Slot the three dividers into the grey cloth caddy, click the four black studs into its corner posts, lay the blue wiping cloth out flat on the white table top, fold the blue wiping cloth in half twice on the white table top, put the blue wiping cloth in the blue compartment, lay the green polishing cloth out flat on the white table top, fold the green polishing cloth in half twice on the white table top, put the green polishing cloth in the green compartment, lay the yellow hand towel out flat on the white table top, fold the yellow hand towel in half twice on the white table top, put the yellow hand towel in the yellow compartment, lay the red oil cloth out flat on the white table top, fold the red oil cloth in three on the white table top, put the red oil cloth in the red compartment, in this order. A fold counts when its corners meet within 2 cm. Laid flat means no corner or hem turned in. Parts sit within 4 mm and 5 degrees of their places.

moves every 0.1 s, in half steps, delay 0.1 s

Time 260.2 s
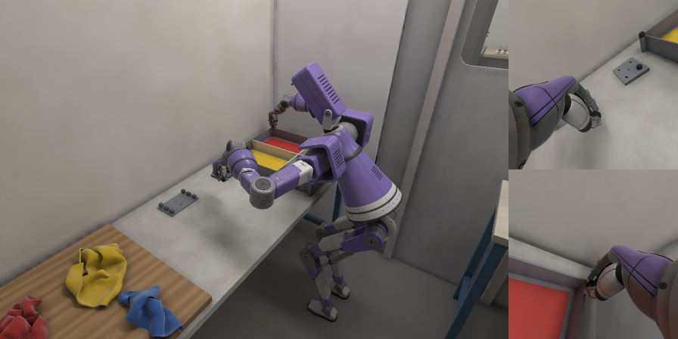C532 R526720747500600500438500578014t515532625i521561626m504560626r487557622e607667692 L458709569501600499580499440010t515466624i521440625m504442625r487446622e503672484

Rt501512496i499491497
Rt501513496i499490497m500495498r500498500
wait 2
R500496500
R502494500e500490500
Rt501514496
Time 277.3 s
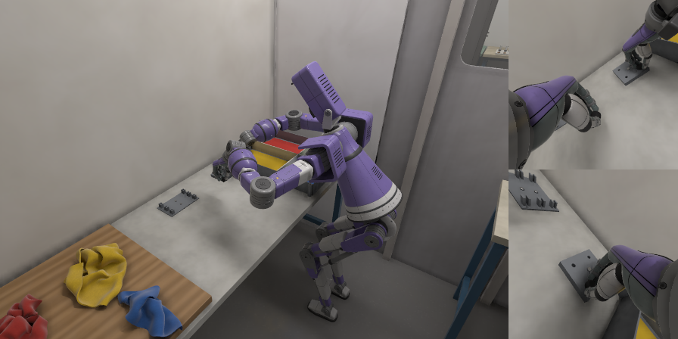C532 R460733625500600500402500520014t515531625i521563626m504559626r487559622e550672655 L458709569501600499580499440011t514466624i521440625m504441626r487446622e503672484

Rt502522492i499484495m500495496
Rt502521493
Rt502519494
hold
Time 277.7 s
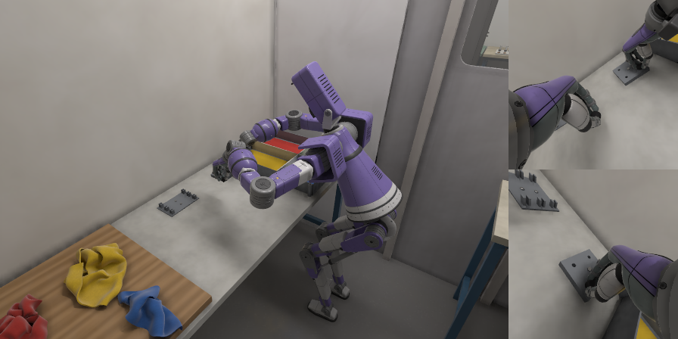C532 R460733625500600500402500520011t515533624i521561626m504558625r487553622e550672655 L458709568501600499580499440011t514466624i521440625m504441626r487446622e503672484

R500500500
hold
R500498500
R500494500
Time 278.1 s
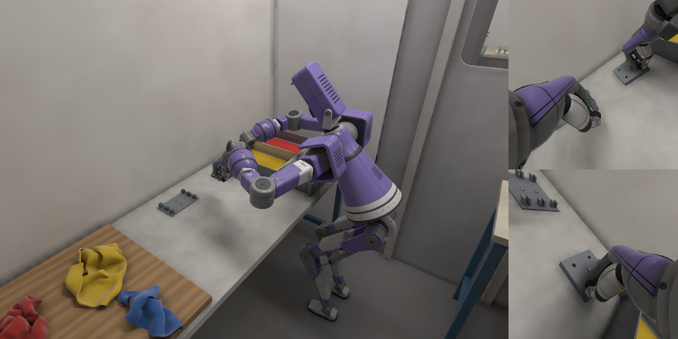C532 R460733625500600500402500520011t515533624i521561626m504558625r487552622e550672655 L458709569501600499580499440011t514466624i521440625m504441626r487446622e503672484

R500490500
R500486502t503520493i499484494
R500482502 Lt502481493
R500480502t503521492i499483494m501494497
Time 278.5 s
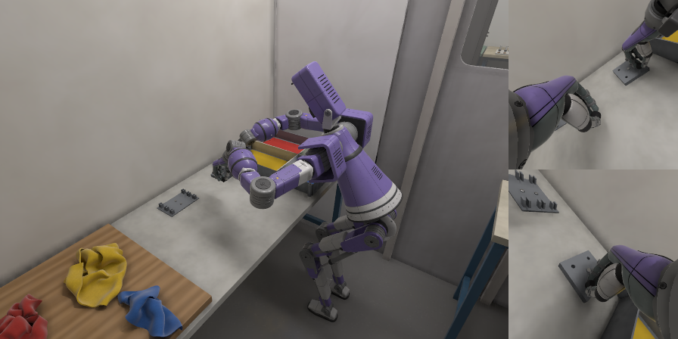C532 R460731625500600500402500520011t515533624i521561626m504558625r487552622e550671655 L458709568501600499580499440011t514466624i521440625m504441626r487446622e503672484

R502474500
R503466497
R503454497t503522492i499482493e503470503
R504442501
